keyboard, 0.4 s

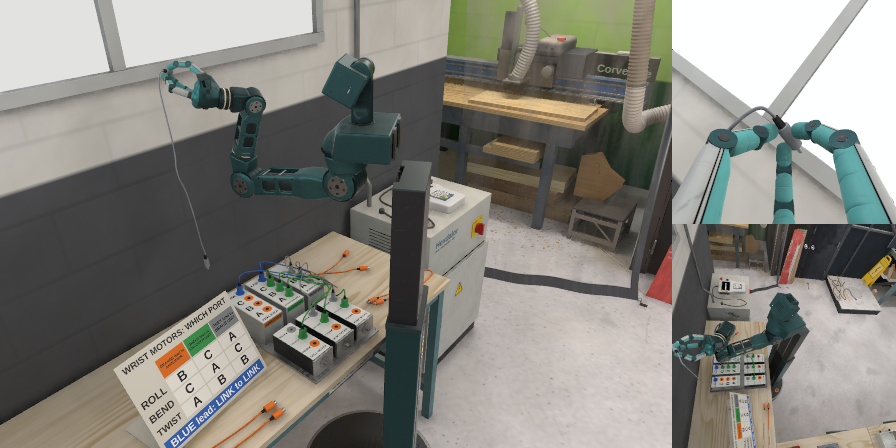R -478 315 1475, -88 -42 25, 34 -16 93, 17, tips 0 -17 151, 16 9 152, -13 8 151. Base. Camera 1252, -1 48 88, 100 2 0

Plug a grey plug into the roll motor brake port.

> x15
